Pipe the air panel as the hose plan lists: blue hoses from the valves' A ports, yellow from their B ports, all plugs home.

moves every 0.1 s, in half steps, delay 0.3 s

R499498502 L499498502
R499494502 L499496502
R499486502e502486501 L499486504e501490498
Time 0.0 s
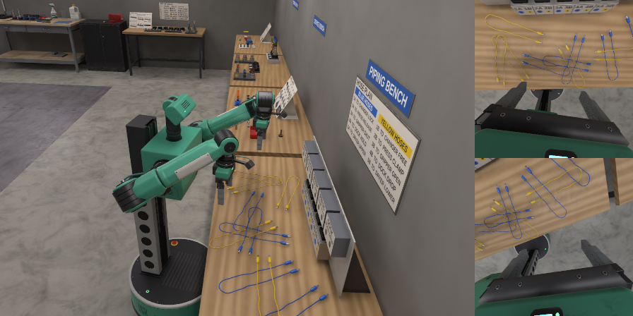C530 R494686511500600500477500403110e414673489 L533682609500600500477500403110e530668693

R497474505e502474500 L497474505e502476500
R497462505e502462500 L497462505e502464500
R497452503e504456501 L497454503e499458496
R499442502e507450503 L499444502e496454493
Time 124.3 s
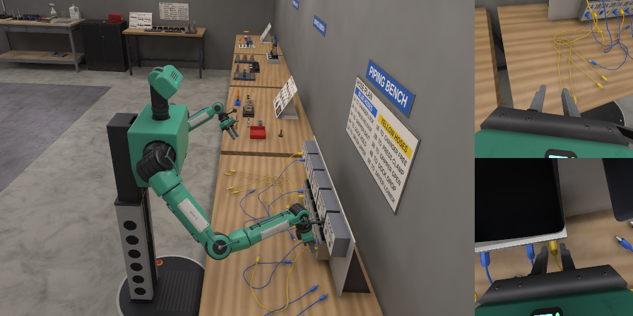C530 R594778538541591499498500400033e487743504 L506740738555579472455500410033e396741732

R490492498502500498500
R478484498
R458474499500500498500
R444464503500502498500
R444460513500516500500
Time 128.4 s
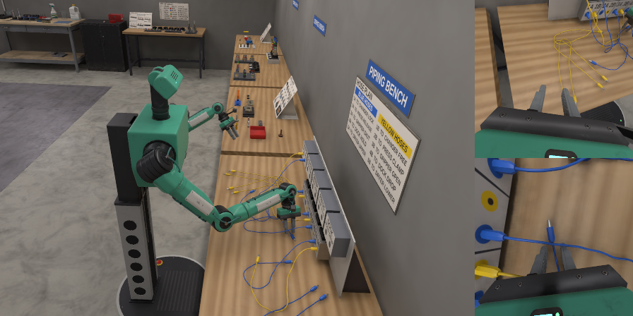C530 R575791577511593464404499470027e488749551 L506740738555579472455500410033e396741732

R504500482
R500500490
hold
hold
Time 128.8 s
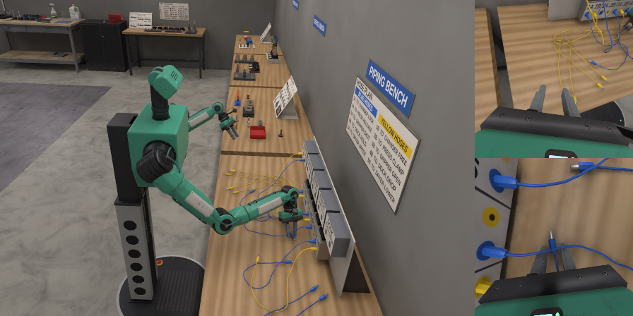C530 R577791572511593464404500470027e489749548 L506740738555579472455500410033e396741732

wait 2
R498500496500502500473
hold
R498500498500500500500
hold
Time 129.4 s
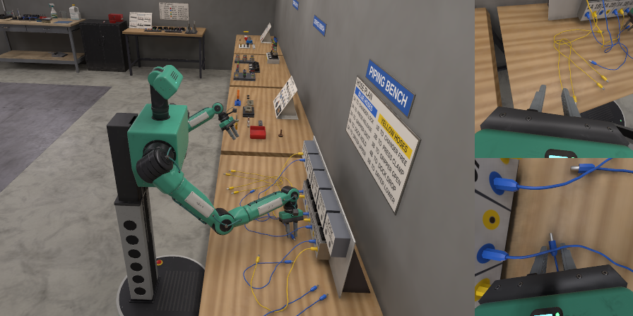C530 R577791572511593464404500471017e489749547 L506740738555579472455500410033e396741732

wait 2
R494498512
R489496530
R483488552
R479472560
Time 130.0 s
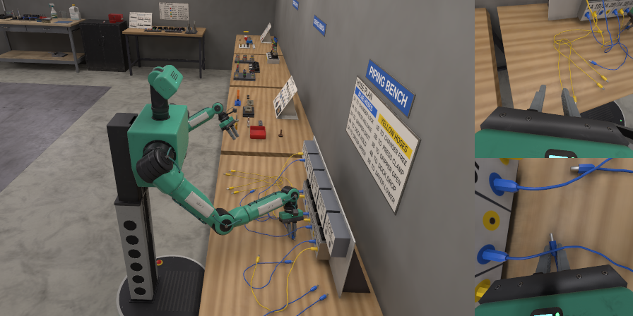C530 R577791572511593464404500471013e489749548 L506740737555579472455500411033e396741732

R483436550500498500500
R486404524500494500500
R490398478502478500500
R491410434500462500500e507506426
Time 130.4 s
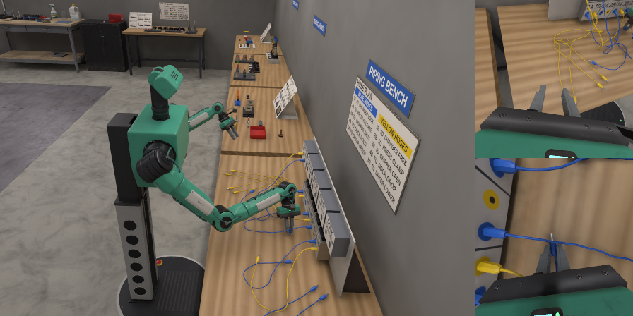C530 R573787582511593464404500471013e488748554 L506740738555579472455500410033e396741732

R492426406500452500500e502508398
R494434396500448502500e498502392
R494436394500446502500e494498390
R492436398500446500500e492492390
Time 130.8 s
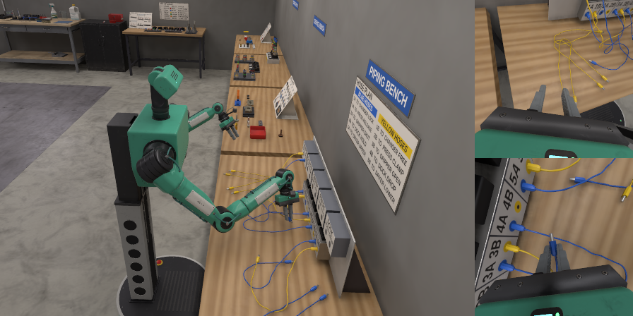C530 R571767576518593467412501452013e489749541 L506740738555579472455500411033e396741732

R492436398500446500500e490486390
R492436396500446500500e488478394
R492436398500446500500e484472398
R490438402500448500500e482468402
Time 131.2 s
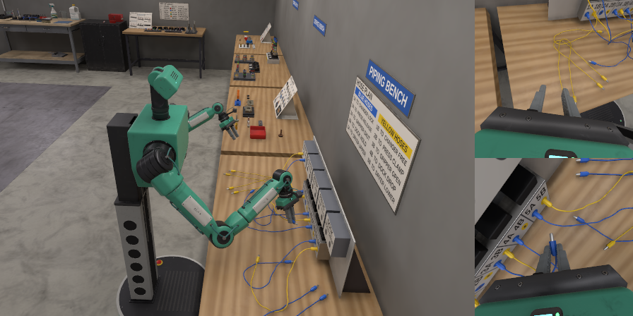C530 R571754555529593477437501422013e488748518 L506740738555579472455500411033e396741732

R490440404500448500500e482462402
R498444408500450500500e484446396
R523462430500462500500e499446426
R551484451500476500500e517458470
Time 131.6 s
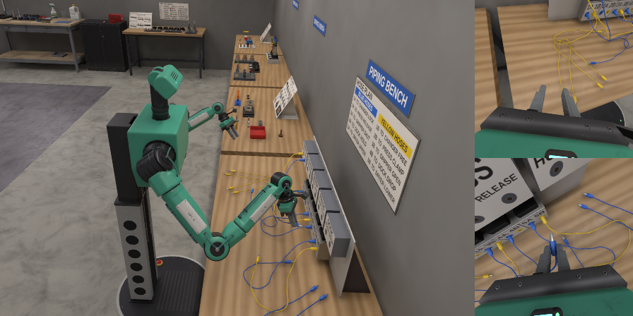C530 R569739531536593492477500403013e484741496 L506740737555579472455500411033e396741732

R562502477
R560508493500496500500
R544508499
R528504498
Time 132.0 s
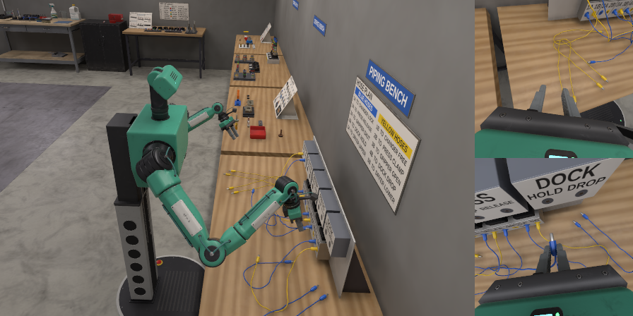C530 R576735521537593499497500400013e486732487 L506740737555579472455500410033e396741732

R514500498
hold
hold
hold
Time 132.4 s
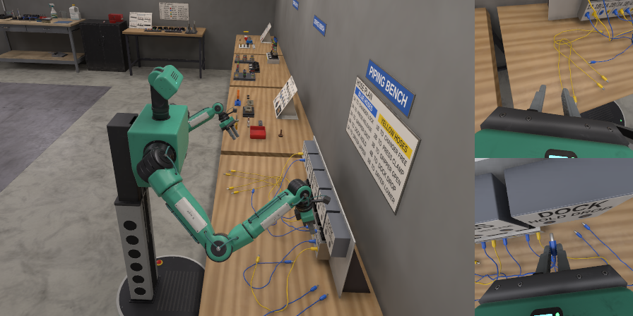C530 R586736520537593500498500400013e490730490 L506740737555579472455500411033e396741732

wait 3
R500500498
R504500498
R508498498
R508498498
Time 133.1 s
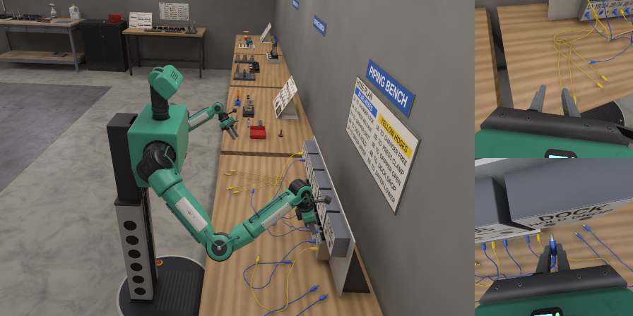C530 R586737520537593500498500400013e490730490 L506740737555579472455500410033e396741732

R508498498
R510498500
R510498500
R508498498
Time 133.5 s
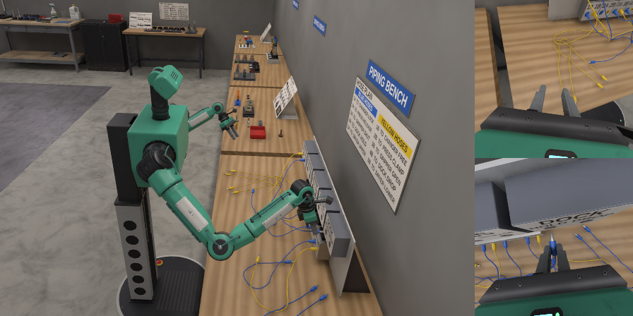C530 R588737520537593500498500400013e491730491 L506740737555579472455500410033e396741732

R508498498
R510498498
R510498498
R510498498
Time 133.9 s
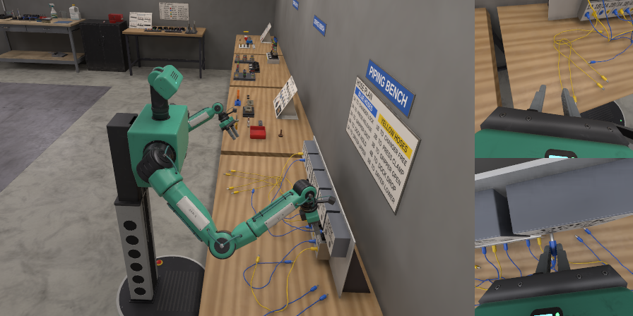C530 R590737520537593500498500400013e493729492 L506740737555579472455500410033e396741732

R512500498500500498500
R512500498
R512498498
R516500498
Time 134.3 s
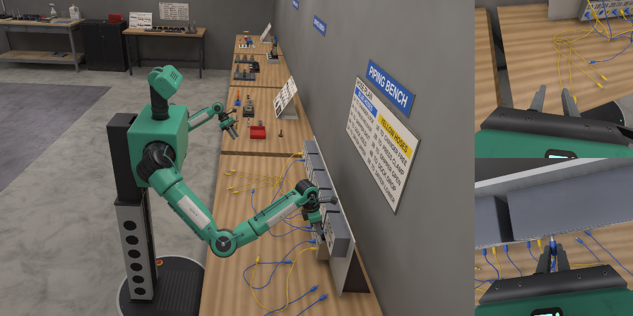C530 R592737520536593499498500400013e494728493 L506740737555579472455500410033e396741732

R518500498
R518500498
R500500498500500500500
R500500498500500498500
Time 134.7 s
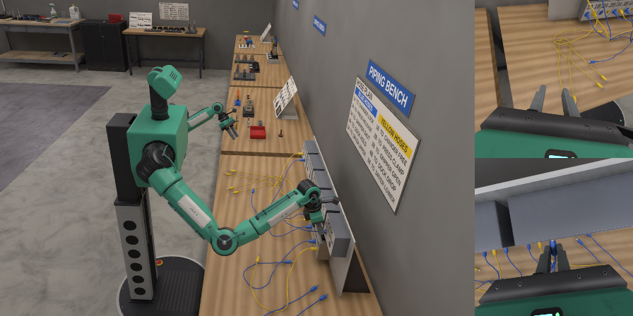C530 R594737520536593499498500400013e495727494 L505740737555579472455500411033e396741732

hold
hold
hold
hold
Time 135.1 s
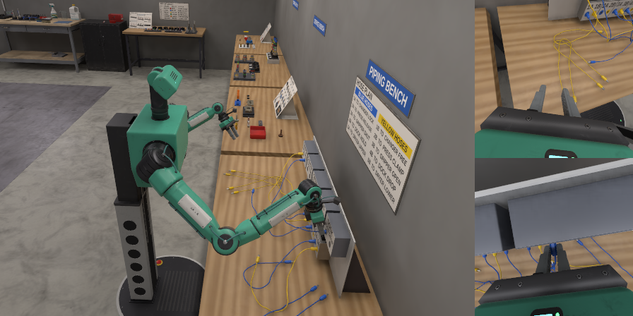C530 R594737520536593499498500400013e495727494 L506740737555579472455500410033e396741732

R498498498500500500500
hold
hold
hold
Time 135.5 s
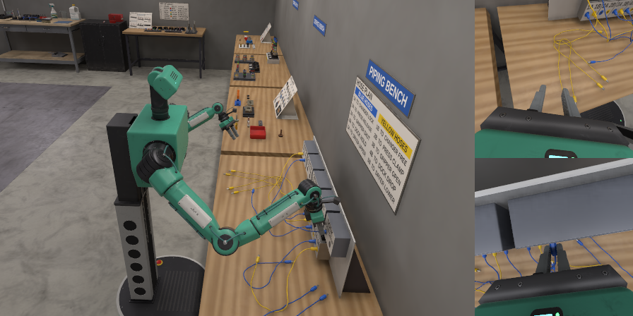C530 R594737520536593499498500400013e495727494 L506740737555579472455500410033e396741732

R498500498500500500520
hold
hold
hold
hold
